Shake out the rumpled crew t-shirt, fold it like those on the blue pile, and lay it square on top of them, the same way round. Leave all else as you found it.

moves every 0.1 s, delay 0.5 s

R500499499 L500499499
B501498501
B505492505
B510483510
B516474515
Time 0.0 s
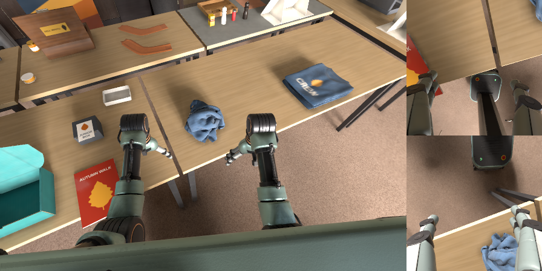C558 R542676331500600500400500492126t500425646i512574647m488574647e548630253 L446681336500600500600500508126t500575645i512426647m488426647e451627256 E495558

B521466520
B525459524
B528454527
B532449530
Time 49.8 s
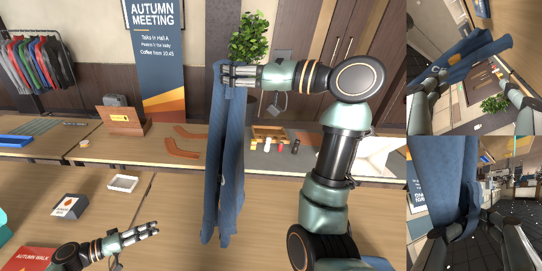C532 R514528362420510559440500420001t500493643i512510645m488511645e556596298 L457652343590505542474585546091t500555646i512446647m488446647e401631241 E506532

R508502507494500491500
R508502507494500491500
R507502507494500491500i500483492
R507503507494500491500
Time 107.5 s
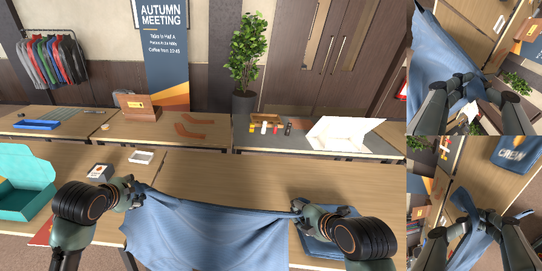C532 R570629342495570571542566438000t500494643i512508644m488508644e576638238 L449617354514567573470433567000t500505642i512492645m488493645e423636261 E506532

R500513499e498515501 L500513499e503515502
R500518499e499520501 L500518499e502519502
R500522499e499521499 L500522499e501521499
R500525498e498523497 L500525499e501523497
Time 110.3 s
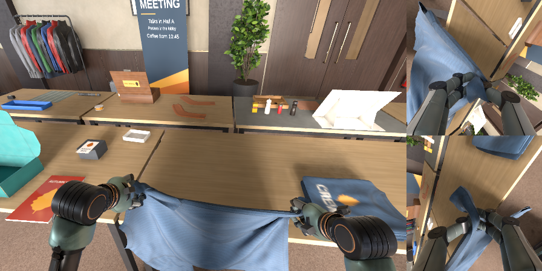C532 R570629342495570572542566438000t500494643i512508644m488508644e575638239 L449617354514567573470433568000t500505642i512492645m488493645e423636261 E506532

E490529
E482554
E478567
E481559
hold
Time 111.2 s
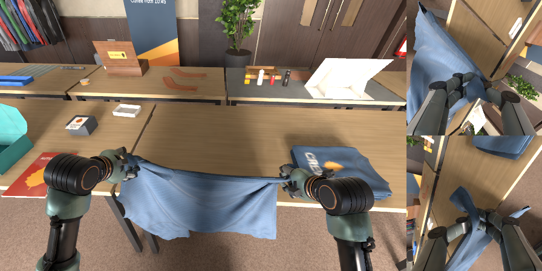C542 R563625347490570571546566441000t500494643i512508644m488508644e575635244 L442613352510567574466433566000t500505642i512492645m488493645e421632257 E502541

hold
hold
R501506506 L500508508499500501500
R501513513499501500500 L501517518
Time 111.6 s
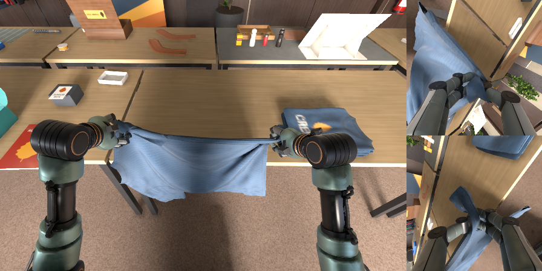C549 R558623351488570571548566443000t500494643i512508644m488508644e574632248 L437610351507567574463433564000t500505642i512492645m488493645e420629255 E500549

R502517516 L502521523498501501500
R501516516498501500500 L501520523
R501515516 L501519522499501501500
R501514516499500501500 L501519521499501502500
R502515516499500500500 L501517522499501502500
R502514517498501500500 L501518523499501501500
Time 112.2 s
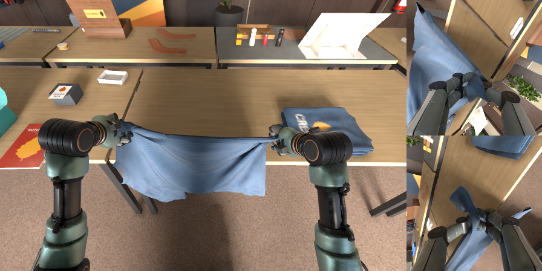C549 R558625353488570571548566443000t500494643i512508644m488508644e573632250 L437613354506568573464433565000t500505642i512492645m488493645e424630257 E500549

R501514517 L501518523498501501500
R501513517498500500500 L501518522
R501513517498500500500 L501516523499500501500
R501512518 L501516523499501501500
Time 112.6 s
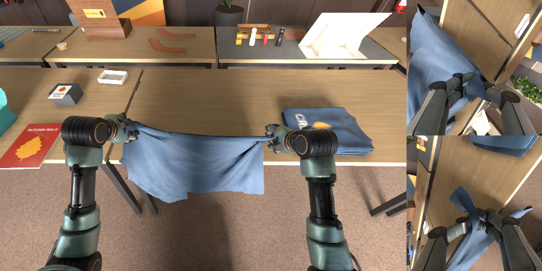C549 R559633361488572569547565440000t500494643i512508644m488508644e570632253 L437623365507570571466434567000t500505642i512492645m488493645e429630260 E500549

R501512517499501500500 L501516523498501501500
R501512518498501500500 L501517524498501501500
R501512518498500500500 L501516524
R501512518498500500500 L501515524499501501500
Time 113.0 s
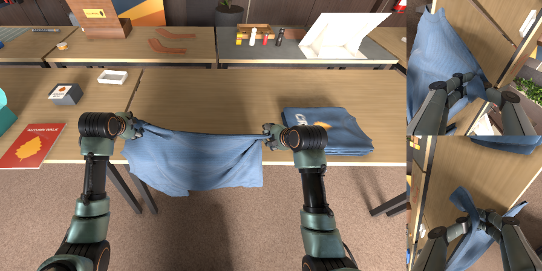C549 R559639368489574567547563438000t500494643i512508644m488508644e568630258 L438630374506572569468436569000t500505642i512492645m488493645e432628265 E500549

R501512518 L501515524498501501500
R501511519498501500500 L500515525498501501500
R501511519 L500515524
R500510518499500500500 L500513523499500501500
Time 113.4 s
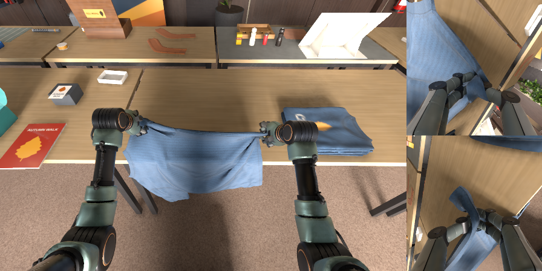C549 R560645377489576565546561436000t500494643i512508644m488508644e567628264 L438639386506574567470437572000t500505642i512492645m488493645e435625272 E500549

R500506510499500500500 L501507513499500501500
R501500503
L500498498
hold
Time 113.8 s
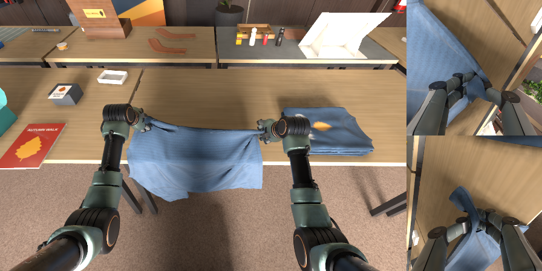C549 R560651385489578562546559434000t500494643i512508644m488508644e565625271 L439647397506576565472439574000t500505642i512492645m488493645e436620281 E500549

hold
hold
R500500501 L499500501
hold
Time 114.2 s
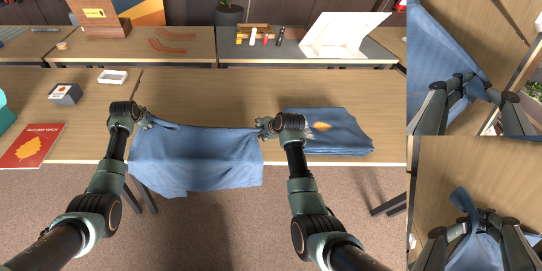C550 R560654390489579561546558433000t500494643i512508644m488508644e565622275 L439651403506577564472440575000t500505642i512492645m488493645e437615286 E500549

R500499500
hold
L500499499
hold
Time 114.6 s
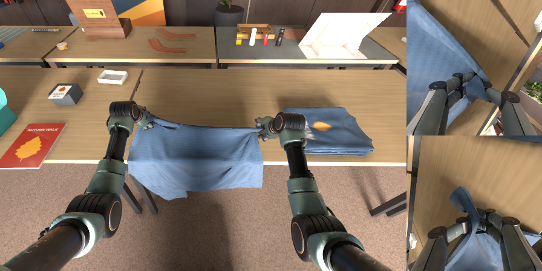C549 R561654390489579561546558433000t500494643i512508644m488508644e565622276 L439650403506577564472440575000t500505642i512492645m488493645e437615286 E500549

hold
B504500500
B511500500
B520500500
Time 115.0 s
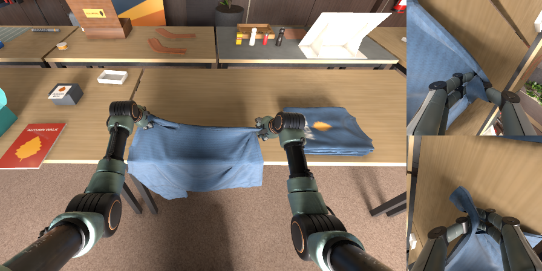C549 R561654391489579561546558433000t500494643i512508644m488508644e565622276 L439651404506577564472440575000t500505642i512492645m488493645e437615287 E500549

B528500500
B535500500
B542500500
B548500500
B553500501
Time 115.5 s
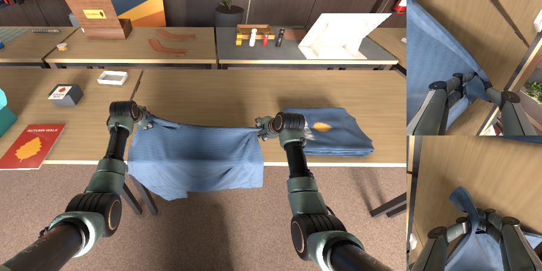C549 R561654391489578561546559433000t500494643i512508644m488508644e565622278 L439650404506576564472439575000t500505642i512492645m488493645e437615288 E500549

B557500501
B560500500
B564500500
B565500500
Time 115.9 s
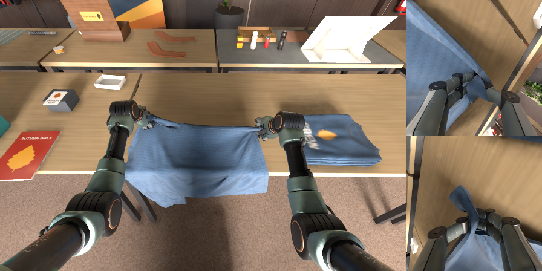C549 R561654391489579561546558433000t500494643i512507644m488508644e565622277 L439651404506577564472440575000t500505642i512492645m488493645e437615287 E500549

B564500500
B562500500
B560500501
B555500501
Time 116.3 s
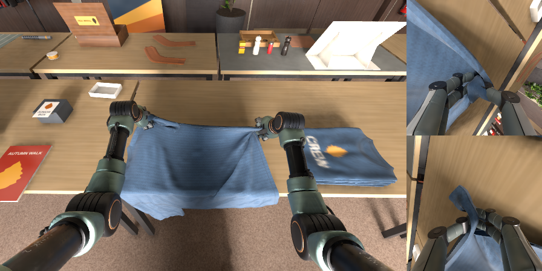C549 R561654391489579561546558433000t500494643i512508644m488508644e565622277 L439651404506577564472440575000t500505642i512492645m488493645e437615287 E500549

B552500500
B546500500
B539500500
B533500500
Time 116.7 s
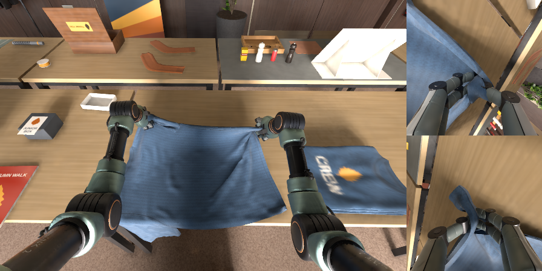C549 R561654391489579561546558433000t500494643i512508644m488508644e565622276 L439651404506577564472440575000t500505642i512492645m488493645e437615287 E500549

B526500500
B517500500
B510500500
hold
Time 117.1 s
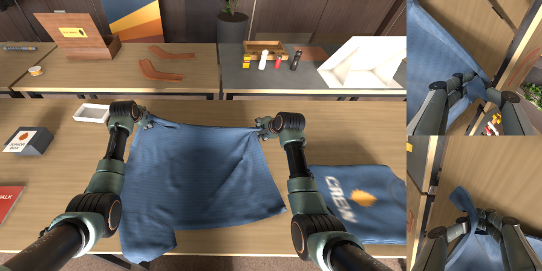C550 R561655390489579561546558433000t500494643i512508644m488508644e565622275 L439651403506577564472440575000t500505642i512492645m488493645e437615286 E500549

hold
hold
hold
hold
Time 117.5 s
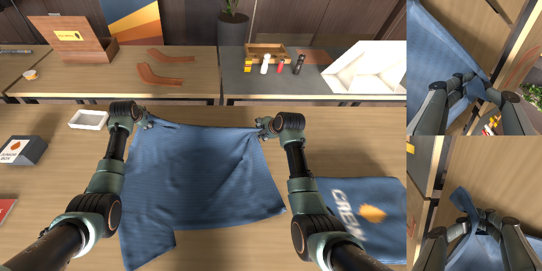C550 R561655390489579561546558433000t500494643i512508644m488508644e565622275 L439651403506577564472440575000t500505642i512492645m488493645e437615285 E500549

hold
hold
R500498498
hold
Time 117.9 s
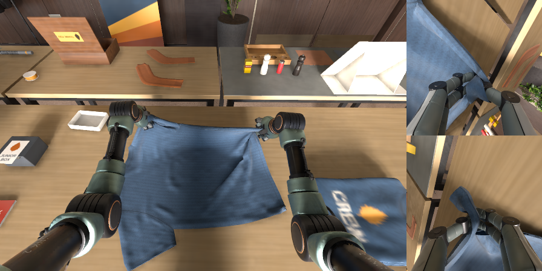C549 R561654391489578561546558433000t500494643i512508644m488508644e565622276 L439650404506577564472439575000t500505642i512492645m488493645e437615287 E500549

hold
hold
hold
hold
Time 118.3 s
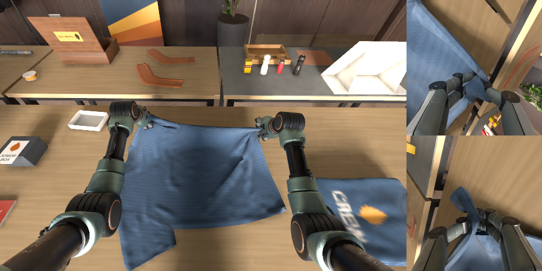C549 R561654391489579561546558433000t500494643i512508644m488508644e565622276 L439651404506577564472440575000t500505642i512492645m488493645e437615286 E500549

E500507
E500525
E500544
E500548
E500534
hold
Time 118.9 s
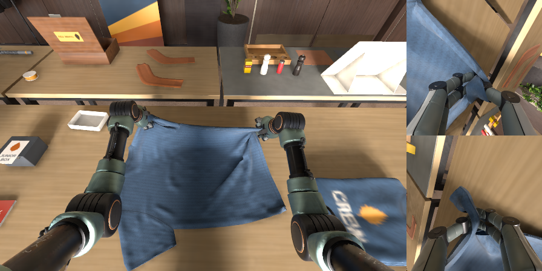C549 R561654391489579561546558433000t500494643i512508644m488508644e565622276 L439651404506577564472440575000t500505642i512492645m488493645e437615287 E500549

hold
hold
hold
hold
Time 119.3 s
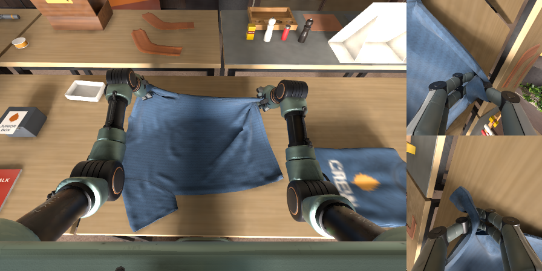C559 R561651393489579561546558433000t500494643i512508644m488508644e565619278 L439648406506577564472440575000t500505642i512492645m488493645e437612289 E500558

hold
R501507502499500500500 L500502501
R502514505 L500505502
R502517507498500499500 L500507504
R502516507 L500507504
R501514506498500500500 L500507503
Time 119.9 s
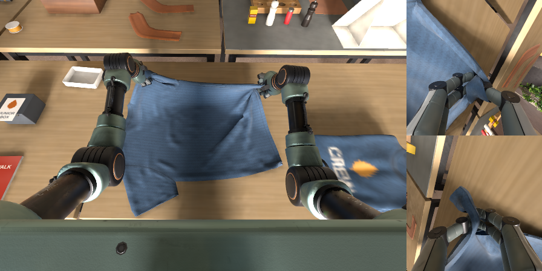C561 R561651393489579561546558433000t500494643i512508644m488508644e565618279 L439647406506577564472440575000t500505642i512492645m488493645e437611289 E500560

R501513504498501500500 L500506503500501500500
R501509504498501499500 L500506504
R501509503 L499506504
R500505502499500500500 L499507503
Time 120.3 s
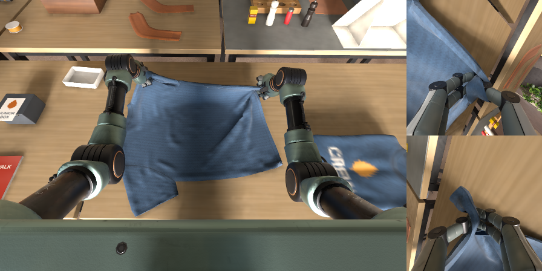C561 R561657396490580559546556432000t500494643i512508644m488508644e565617281 L439650408506577564472440575000t500505642i512492645m488493645e437610290 E500560

R500503501498500500500i500485493m500485493 L499506503
R500501500t500513493i500490496m500490496 L500503501
Rt500501500i500499500m500499500
Rt500492503i500506502m500506502
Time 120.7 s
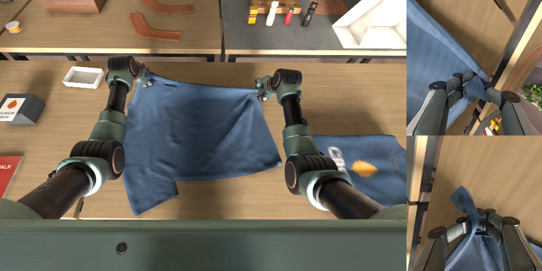C561 R562662398491582557546554430000t500494643i512508644m488508644e564614284 L439653410506577564473440575000t500505642i512492645m488493645e437608292 E500560

Rt500491503i500507502m500507502
Rt500491502i500506502m500507502
Rt500493501i500505501m500505501 L500499499
Rt500493500i500507500m500507500
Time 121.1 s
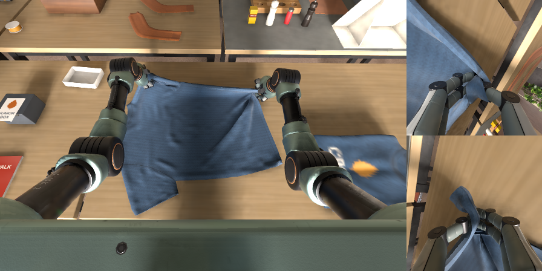C561 R562664399491583555546552429000t500494643i512508644m488508645e564613287 L439656411506577564473440575000t500505642i512492645m488493645e437607294 E500560

hold
Ri500504500
hold
hold
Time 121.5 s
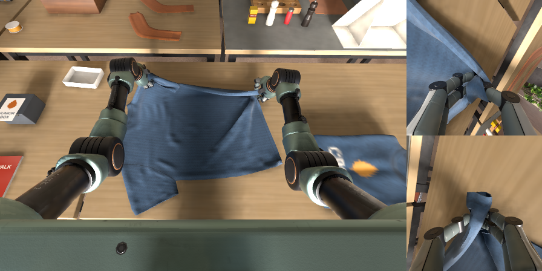C561 R562664399491583555546553429014t500484646i512514647m488515647e564613287 L439655411506577564473440575000t500505642i512492645m488493645e437607294 E500560

Rt500496500i500504500m500504500
Rt500494500i500506500m500506500
Ri500506500
hold
hold
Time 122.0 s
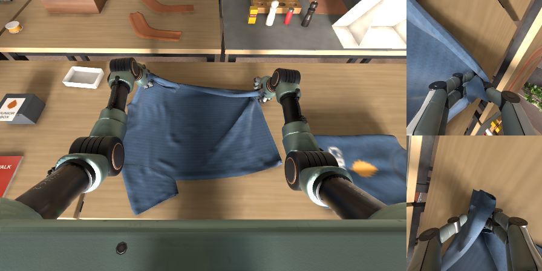C561 R562664399491583555546553429025t500478646i512520647m488521647e564613287 L439656411506577564473440575000t500505642i512492645m488493645e437607294 E500560

hold
Rt500496500i500503500m500504500
Rt500494500i500506500m500507500
Rt500494500m500506500
hold
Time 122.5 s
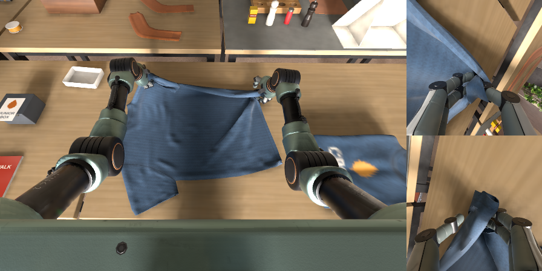C561 R562664399491583555546553429037t500472646i512527647m488526647e564613287 L439656411506577564473440575000t500505642i512492645m488493645e437607294 E500560

hold
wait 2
R502497499
R505496499499500500500i500501500m500501500
R509493499
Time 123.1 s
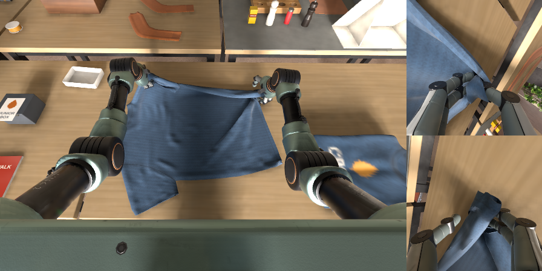C561 R562664399491583555546553429050t500466646i512533647m488533647e564613287 L439656411506577564473440575000t500505642i512492645m488493645e437607294 E500560

R512492499
R516489499499500499500
R519488498t500499500i500501500
R522486498499500500500
R524485499
R526483500499500500500
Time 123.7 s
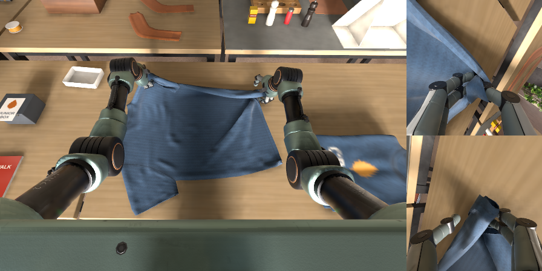C561 R564663399491583554546552428050t500466646i512533647m488533647e565612287 L439656411506577564473440575000t500505642i512492645m488493645e437607294 E500560

R525484499
R516489498
R505495498
hold
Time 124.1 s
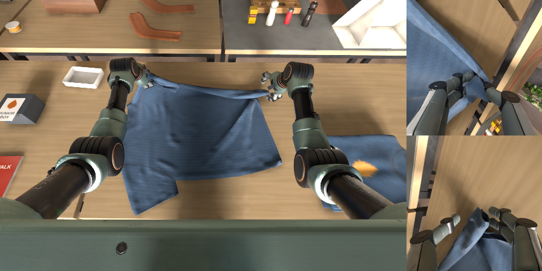C561 R572659398491584553547550427051t500465646i512534647m488534647e570611288 L439656411506577564473440575000t500505642i512492645m488493645e437607294 E500560

hold
hold
hold
L500498498
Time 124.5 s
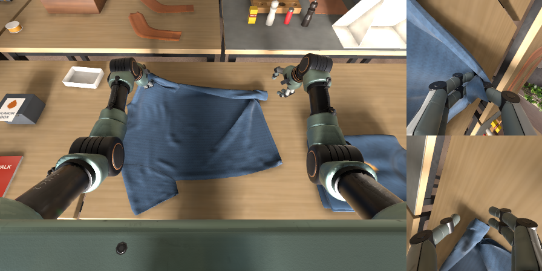C561 R581653399491585552547550427052t500465646i512534647m488534647e576608289 L439656411506577564473440575000t500505642i512492645m488493645e437607294 E500560

R499498498
hold
hold
hold
R498503491501501502500t500503500i500498500m500498500
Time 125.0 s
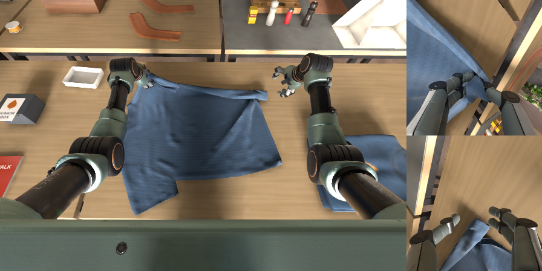C561 R581653399491585552547550427052t500465646i512534647m488534647e576608289 L439656411506577564473440575000t500505642i512492645m488493645e437607294 E500560

R496507483501503504500t500507499i500495499m500495499
R496509479501504505500t500502500i500498500m500498500
R496508482502503505500t500508498i500494499m500494499
R495509485502503504500t500502500i500497500m500497500
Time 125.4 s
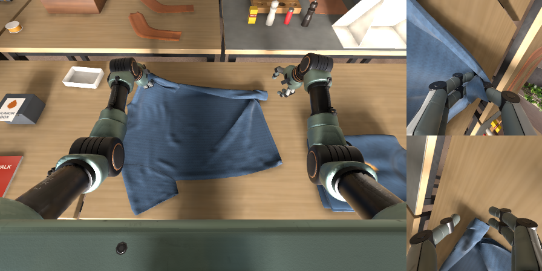C561 R581653398491585552547550427052t500465646i512534647m488534647e576609289 L439655411506577564473440575000t500505642i512492645m488493645e437607294 E500560

R494509487501503504500t500505499i500497499
R494510489501503505500t500509498i500493499m500493499
R494512491501502505500t500498501i500500501m500500501
R494512492502502504500t500496501i500501501
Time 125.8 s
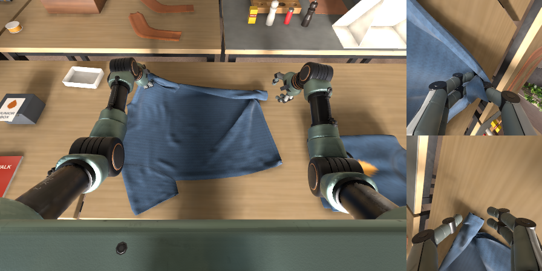C561 R580656392489584554541553426045t500469645i512531646m488531646e577613283 L439655411506577564473440575000t500505642i512492645m488493645e437607294 E500560

R493512493502502504500m500503501
R493510495501502504500
R494508497501502504500
R494504499501501503500
